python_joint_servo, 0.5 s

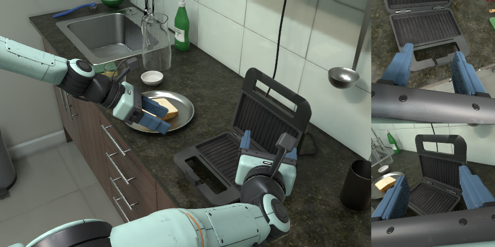R joints -2 15 -3 103 97 39 52, 537 -85 1152, 71 69 -15, 68 -73 -7, 74. L joints -20 -2 -23 121 54 15 94, 447 178 1082, 73 -38 -57, -43 -90 4, 58. Torso joints 322. Camera 92 -478 1630, 43 67 -60, 84 -54 1
right.servo_j([-0.043, 0.265, -0.047, 1.799, 1.699, 0.680, 0.905])
right.gripper.move(0.074)
left.servo_j([-0.353, -0.043, -0.394, 2.106, 0.943, 0.261, 1.642])
left.gripper.move(0.058)
torso.move(0.322)

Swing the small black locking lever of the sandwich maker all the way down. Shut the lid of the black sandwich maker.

right.servo_j([-0.129, 0.617, -0.017, 1.380, 1.787, 0.444, 0.931])
left.servo_j([-0.404, 0.187, -0.182, 2.231, 0.930, -0.336, 2.054])
